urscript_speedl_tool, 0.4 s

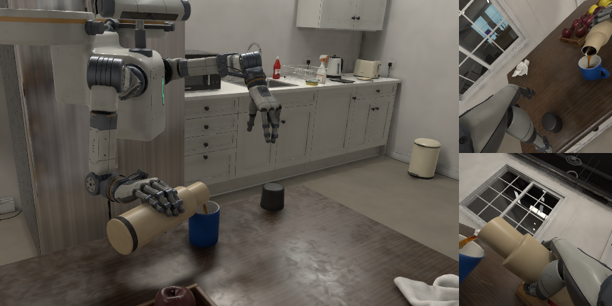R -113 413 755, 65 58 -49, 48 -82 -33, 54, tips 15 12 124, 22 83 125, 4 81 125, -13 83 121, -27 88 108. L 103 308 1101, 0 100 0, -46 0 89, 96, tips 15 13 123, 24 -106 124, 7 -107 125, -10 -40 66, -22 -39 60. Camera 539, 1 32 95, 100 -4 0

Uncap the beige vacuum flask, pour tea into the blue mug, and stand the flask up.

speedl(in_tool([0.000, 0.001, 0.000, 0.00, 0.00, 0.00]), a=5) # right
rq_move(151) # right
set_thumb([0.002, 0.000, 0.002]) # right
set_index([0.000, 0.000, 0.000]) # right
set_middle([0.000, 0.000, 0.000]) # right
set_ring([0.000, 0.000, 0.000]) # right
set_little([-0.002, 0.000, 0.000]) # right
speedl(in_tool([0.000, 0.000, 0.000, 0.00, 0.00, 0.00]), a=5) # left
rq_move(0) # left
set_thumb([0.000, 0.000, 0.000]) # left
set_index([0.000, 0.000, 0.000]) # left
set_middle([0.000, 0.000, 0.000]) # left
set_ring([0.000, 0.000, 0.000]) # left
set_little([0.000, 0.000, 0.000]) # left
